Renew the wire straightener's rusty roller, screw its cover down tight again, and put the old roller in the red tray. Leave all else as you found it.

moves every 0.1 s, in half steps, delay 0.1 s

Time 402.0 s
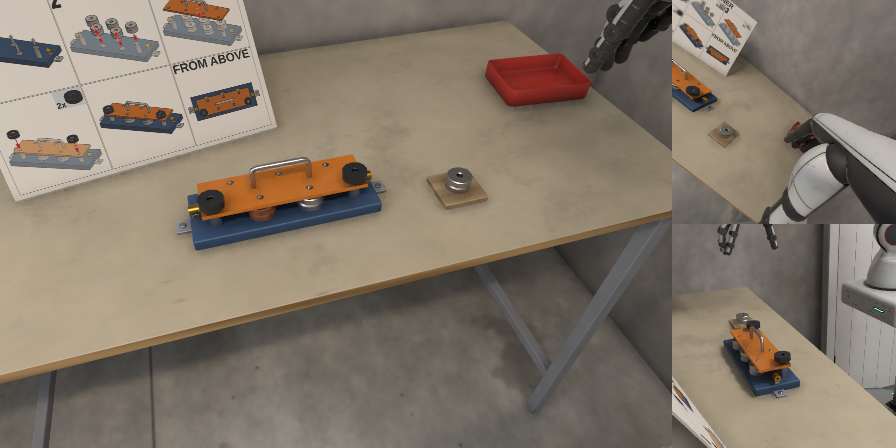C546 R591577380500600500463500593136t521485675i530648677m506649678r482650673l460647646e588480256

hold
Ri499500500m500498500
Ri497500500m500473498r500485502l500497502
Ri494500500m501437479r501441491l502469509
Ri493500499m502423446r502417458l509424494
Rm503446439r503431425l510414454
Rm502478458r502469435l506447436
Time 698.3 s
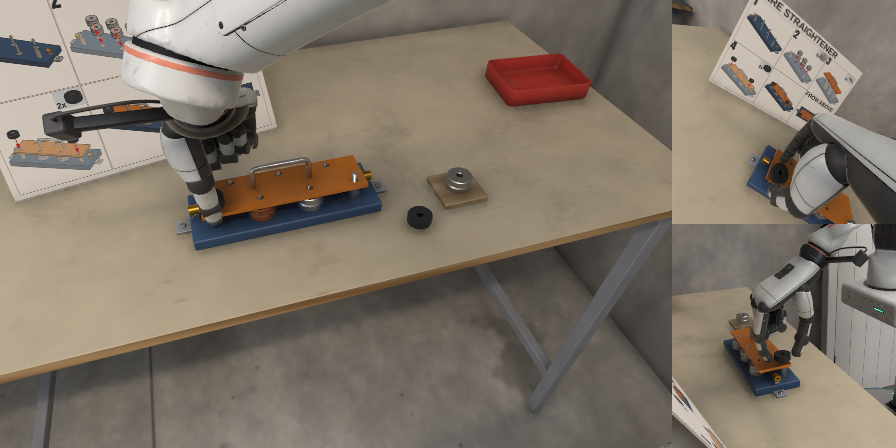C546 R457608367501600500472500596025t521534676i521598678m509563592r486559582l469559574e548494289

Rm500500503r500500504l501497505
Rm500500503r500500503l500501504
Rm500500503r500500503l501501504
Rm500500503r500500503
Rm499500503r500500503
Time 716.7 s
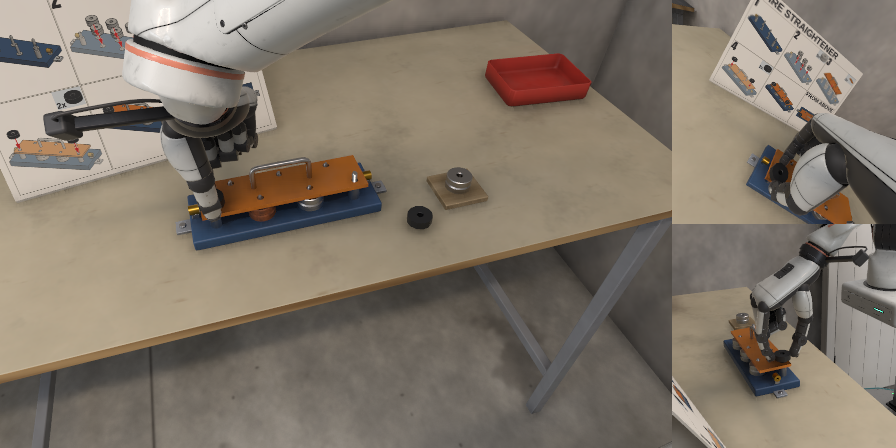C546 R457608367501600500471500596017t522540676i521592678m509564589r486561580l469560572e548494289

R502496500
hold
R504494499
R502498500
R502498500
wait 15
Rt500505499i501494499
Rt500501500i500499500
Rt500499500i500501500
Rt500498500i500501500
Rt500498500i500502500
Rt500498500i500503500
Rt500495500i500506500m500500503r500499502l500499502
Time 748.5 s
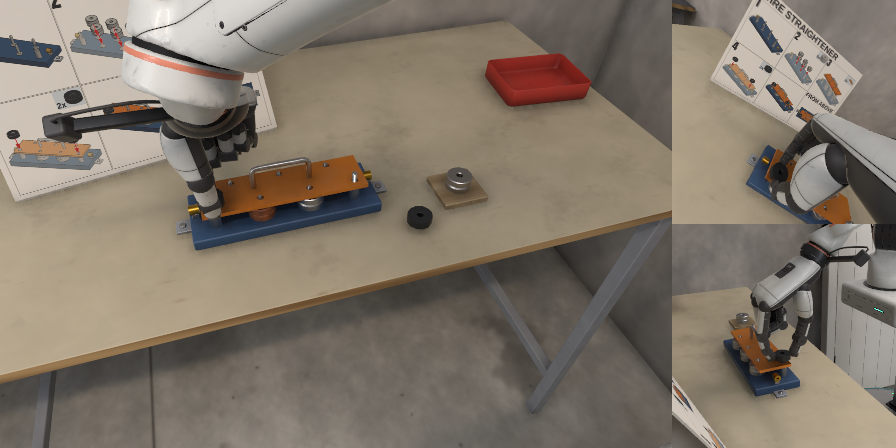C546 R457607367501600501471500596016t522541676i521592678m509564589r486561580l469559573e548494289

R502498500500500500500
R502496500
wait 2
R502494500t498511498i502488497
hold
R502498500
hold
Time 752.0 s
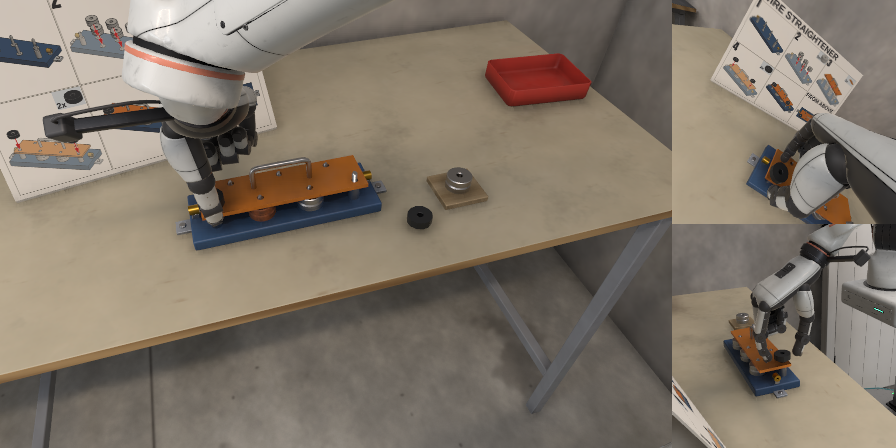C546 R457607367501600501471500596027t521533677i522600678m509562596r486559585l469555578e548494289

Rr500500503l500500502
Rr500500503l500500502
Rr500499502l500500503
hold
Rl501500502
Rt501502500i500498500
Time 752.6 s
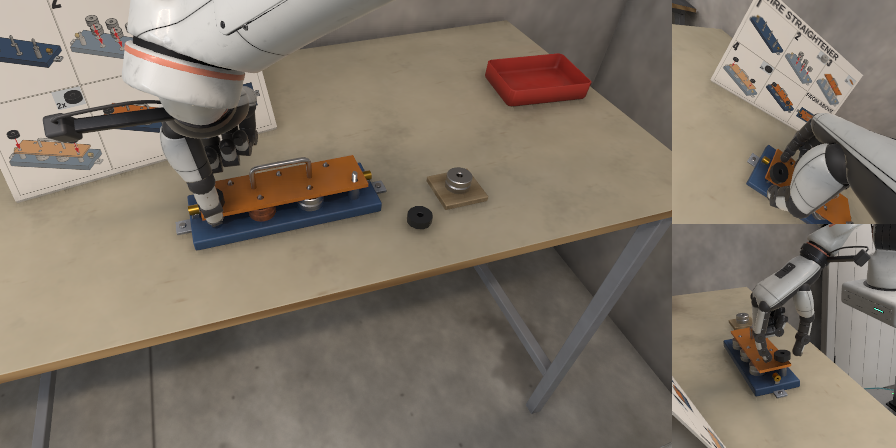C546 R457607367501600501471500596027t521533677i522601678m509562605r486557593l470556584e548494289

R502498500500502500500l501500501
R502498500500506500500t500501500
R502498500500512500500
R502498500500516502500
R502496500500520502500
R501496498500526500500
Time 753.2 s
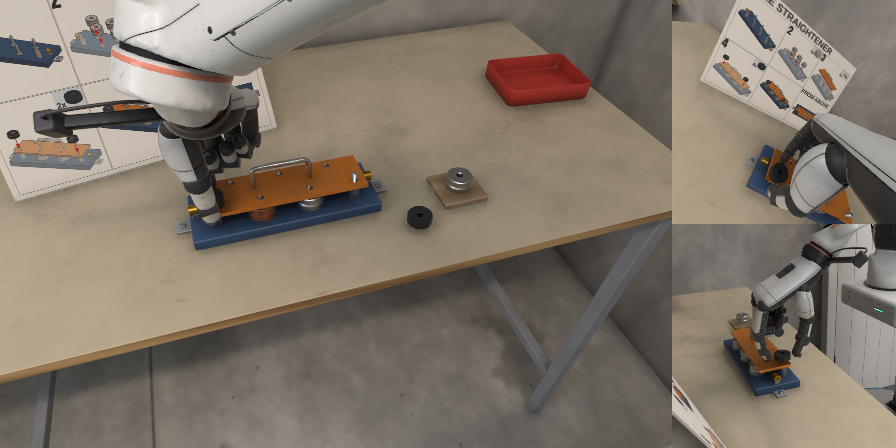C546 R457608367501600500478500598025t521534677i522599678m509562605r486557594l470556584e547495289

R501498498500530500500
R502500500502532500500
R504498499502536500500
R501498498500534498500
R502498500500534498500
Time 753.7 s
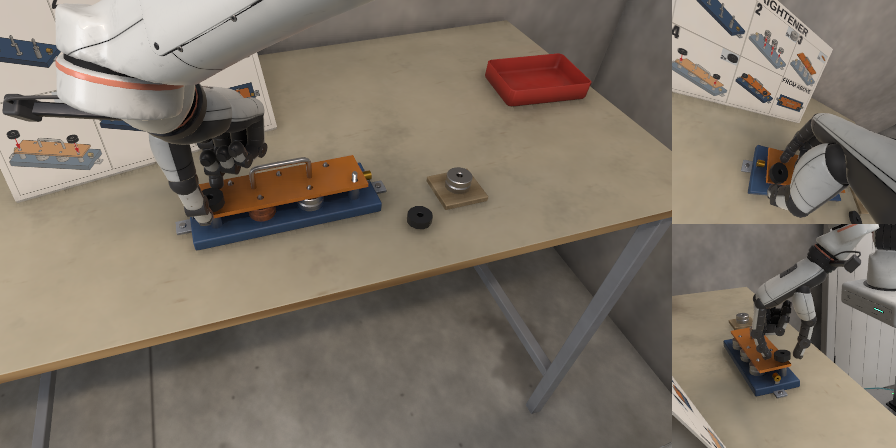C546 R457607367500600501507499600025t521534677i522599678m509562605r486557594l470556584e542498289

R502500500500534500500
R501498498500536500500
R501498498500536500500
R502498500500534500500
R504500499500534498500
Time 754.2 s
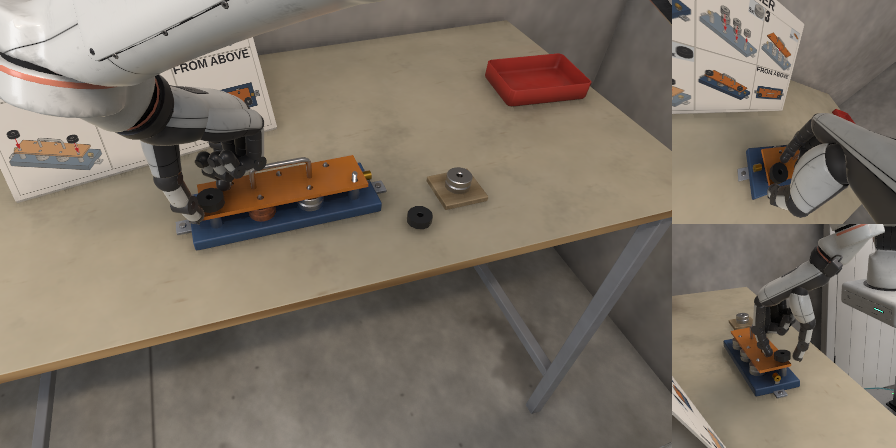C546 R456607367500600501543500590025t521534677i522599678m509562605r486557594l470556584e534505291

R504498499500534498500
R502500501500534500500
R502500501498534500500
R502500500498536500500
R502498500500536500500
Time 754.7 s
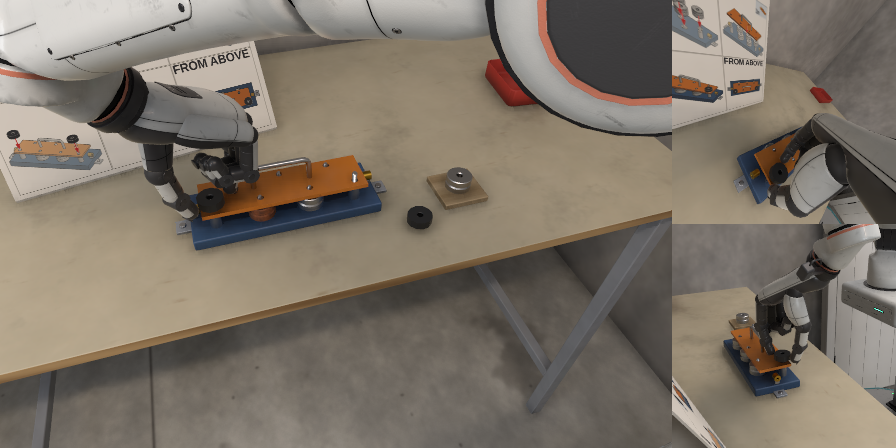C546 R456607367500600500568500574025t521534677i522599678m509562605r486557594l470556584e527513295

R504498499500532500500
R504498499500528500500
R502498500500524500500
R502500500498520500500
R502500500498516500500
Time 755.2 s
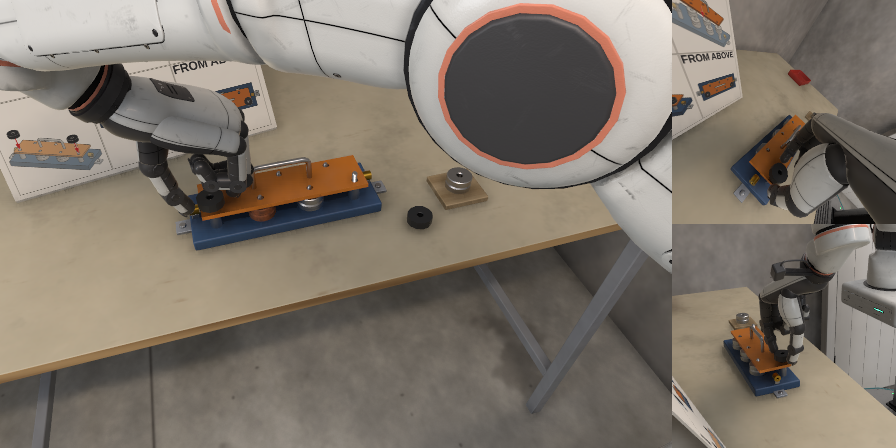C546 R456607367499600501587500549025t521534677i522599678m509562605r486557594l470556584e522523299

R502498500500508500500
R502498500500504500500
hold
hold
hold
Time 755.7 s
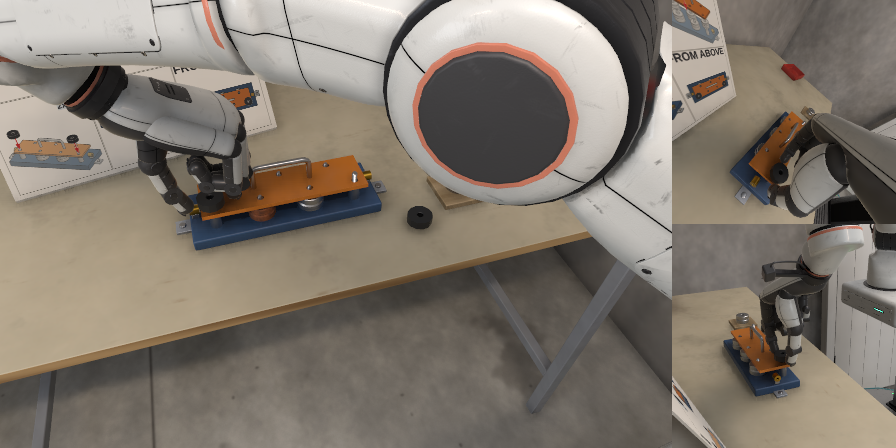C546 R456607367499600500590500543025t521534677i522599678m509562605r486557594l470556584e520527301

Rt500505500i500494500
hold
Rt500505500i500493500
Rt500505500i500493500
Rt500501500i500498500
Rt500504499i500495498
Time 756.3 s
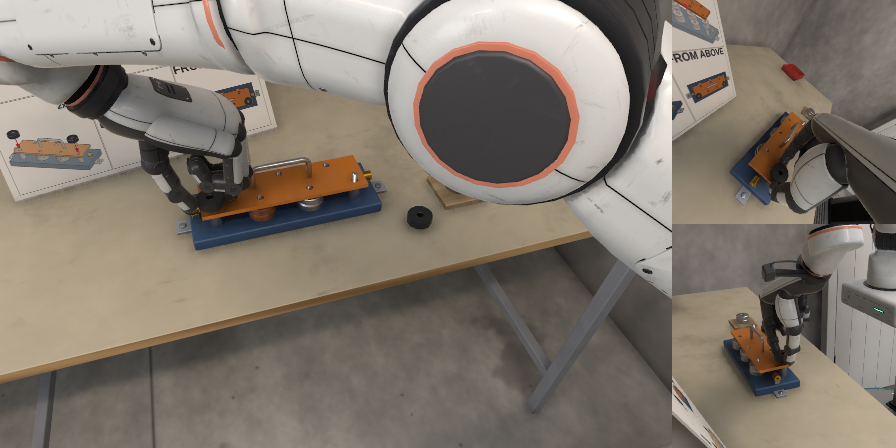C546 R456607368499600500590500543017t521539677i522593679m509562605r486557594l470556584e520527301

Rt501507498i501491497m500500496r500500496l500500497
Rt500510497i501488496l501500496
Ri501489497m500500495r500500496l501501496
Rm500500495r500500496l501501496
Rr500500496
Rt501509498m500500496r500501496l500501497
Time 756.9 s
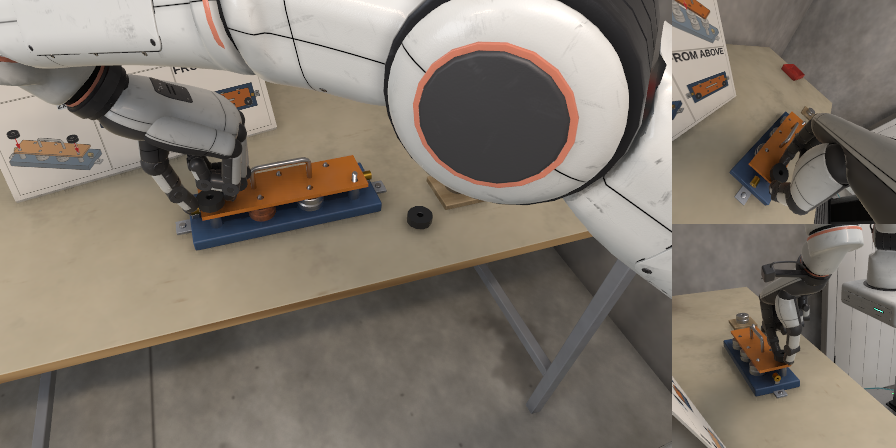C546 R456608368500600500590500543016t521540676i521591678m510562599r486557588l470556579e520527301

Rm500500496r500501496l500501497
hold
Rm499500496r499501496l500501497
Rm499500496l500501497
hold
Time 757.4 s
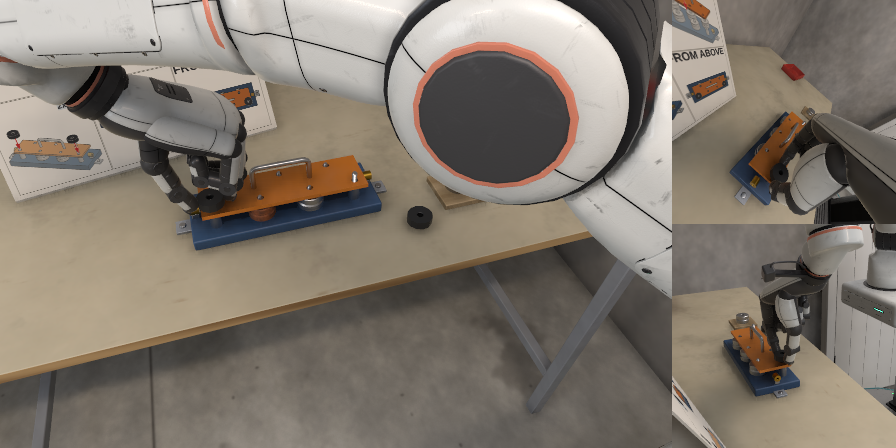C546 R456608368500600500590500543016t521540676i521591678m510562594r486558583l470558575e520527301

Rm500502498r500502498l500501499
hold
R504496499500490500500
R504496499500478500500
R503496497500474500500
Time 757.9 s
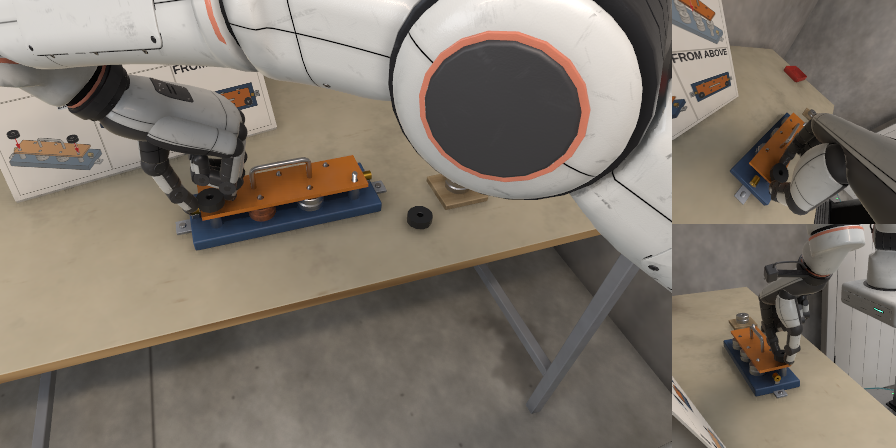C546 R456607368500600500588500548017t522540676i521591678m509564589r486560580l469559572e520526300

R501496498500472500500
R502496500500470500500
R502494500500470500500
R501494498502470501500
R503496497502470501500
